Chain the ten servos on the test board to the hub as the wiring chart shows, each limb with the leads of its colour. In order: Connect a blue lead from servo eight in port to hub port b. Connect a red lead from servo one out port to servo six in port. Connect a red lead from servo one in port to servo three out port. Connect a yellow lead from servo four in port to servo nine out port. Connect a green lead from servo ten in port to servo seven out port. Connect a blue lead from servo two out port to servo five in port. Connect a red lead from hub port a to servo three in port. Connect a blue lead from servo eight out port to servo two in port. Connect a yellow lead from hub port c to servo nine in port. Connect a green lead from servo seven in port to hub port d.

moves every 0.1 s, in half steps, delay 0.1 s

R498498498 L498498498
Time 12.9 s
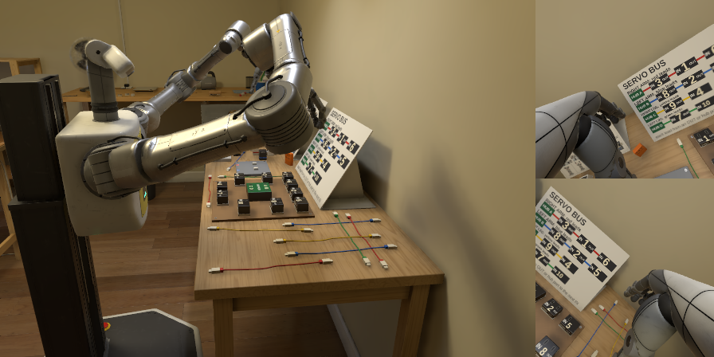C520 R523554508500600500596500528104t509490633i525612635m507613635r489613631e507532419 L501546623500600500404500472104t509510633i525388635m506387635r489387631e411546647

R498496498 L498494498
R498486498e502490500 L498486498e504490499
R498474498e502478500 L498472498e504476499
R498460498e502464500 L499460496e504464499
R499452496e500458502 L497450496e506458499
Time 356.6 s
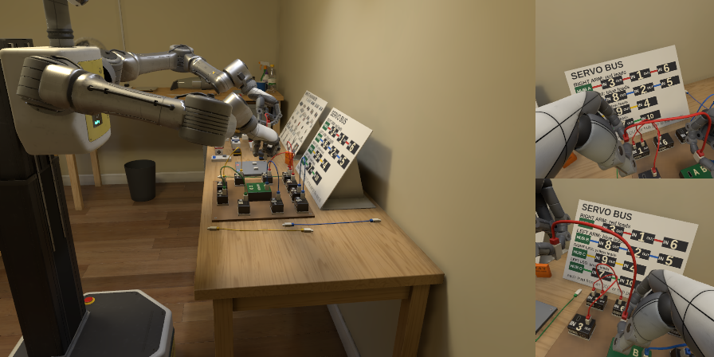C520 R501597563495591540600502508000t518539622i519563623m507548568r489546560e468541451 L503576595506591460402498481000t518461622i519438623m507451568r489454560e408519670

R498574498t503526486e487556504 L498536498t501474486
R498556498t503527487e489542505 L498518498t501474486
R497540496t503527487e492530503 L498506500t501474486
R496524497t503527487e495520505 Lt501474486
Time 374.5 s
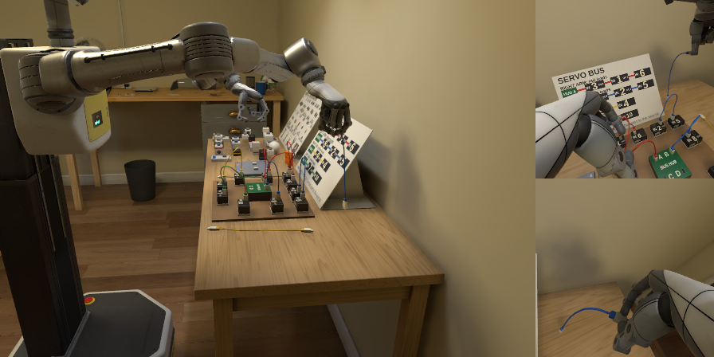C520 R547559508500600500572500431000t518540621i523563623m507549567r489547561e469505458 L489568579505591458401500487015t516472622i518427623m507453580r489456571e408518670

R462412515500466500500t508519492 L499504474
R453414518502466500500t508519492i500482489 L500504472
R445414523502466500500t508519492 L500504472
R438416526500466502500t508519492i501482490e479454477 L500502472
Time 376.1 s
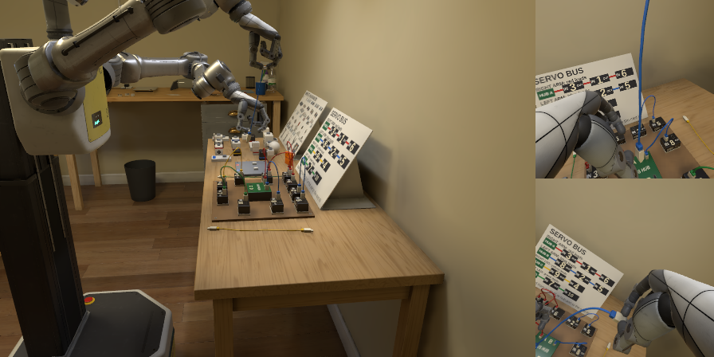C520 R499519530500600501600500508000t518540621i523563623m507549567r489547561e457482440 L490572558505591458401499487015t516472622i518427623m507453580r489456571e424526658

R479498507500494500500t509518492i499481488
R487498504500496500500t509519491i501482489 L499500494
R492498503t509519491i503483491
Rt509519491i502482490 L498498498
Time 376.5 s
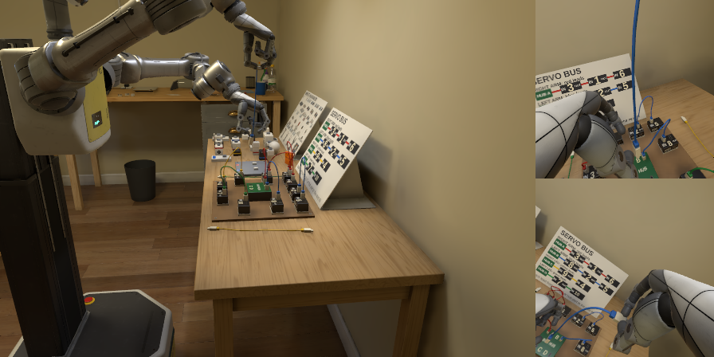C520 R495519532500600500599500512000t518540621i523563623m507549567r489547561e457482440 L490573556505591458401500487015t516472622i518427623m507453580r489456571e426527657

Rt509518492i497480487
R498498498t510518492
Rt510519491i502482489
Rt510519490i502483490
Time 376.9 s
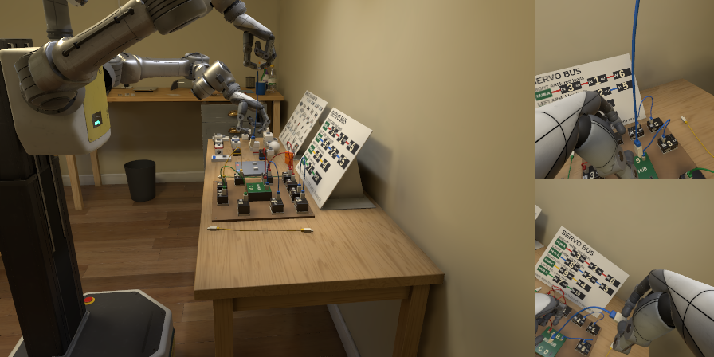C520 R495519532500600500599500512000t518540622i520563623m507549567r489547561e457482440 L490573556505591458401500487015t516472622i518427623m507453580r489456571e426527657

Rt510519490i503483491
Rt510519491i502482490
Rt510518491i497480486
Rt510518491i498480487
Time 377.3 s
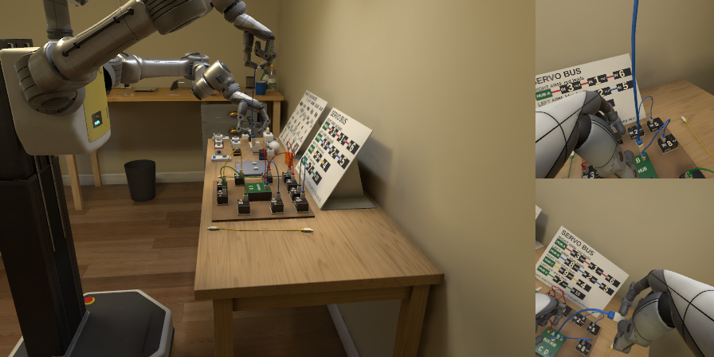C520 R495519532500600500599500512000t518540622i521563623m507549567r489547561e457482440 L490573556505591458401500487015t516472622i518427623m507453580r489456571e426527657

Rt511519490i504484491
Rt511520490
Rt511519491i500481488
Rt510517492i495479486
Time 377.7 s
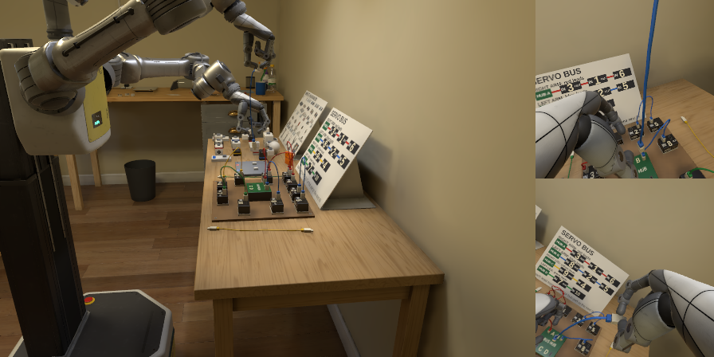C520 R495519532500600500599500512000t518542621i529562624m507549567r489547561e457482440 L490573556505591458401500487015t516472622i518427623m507453580r489456571e426527657

Rt510517492i497479485
Rt510517492i502481488
Rt511518491i504482489
Rt510518491
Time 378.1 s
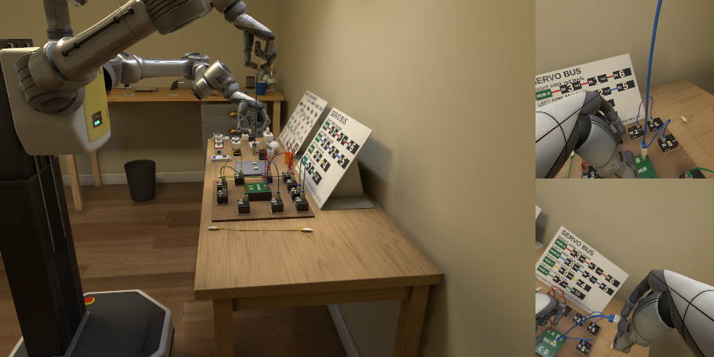C520 R495519532500600500599500512000t518541621i520564624m507549567r489547561e457482440 L490573556505591458401500487015t516472622i518427623m507453580r489456571e426527657

Rt510517492
Rt510517492
Rt510517492
Rt510517492
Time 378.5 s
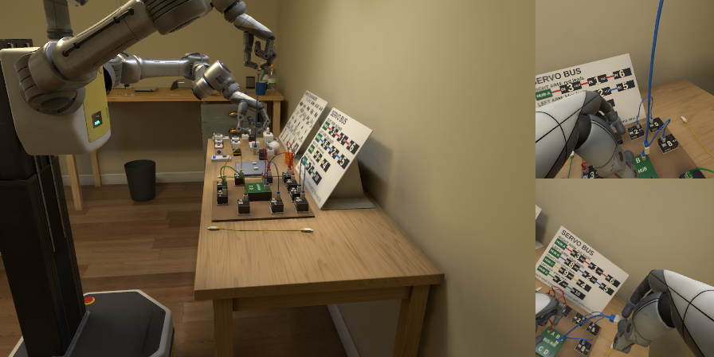C520 R495519532500600500599500512000t518541621i518564624m507549567r489547561e457482440 L490573556505591458401500487015t516472622i518427623m507453580r489456571e426527657

Rt510517492
Rt510517492
Rt510517492
Rt510517492
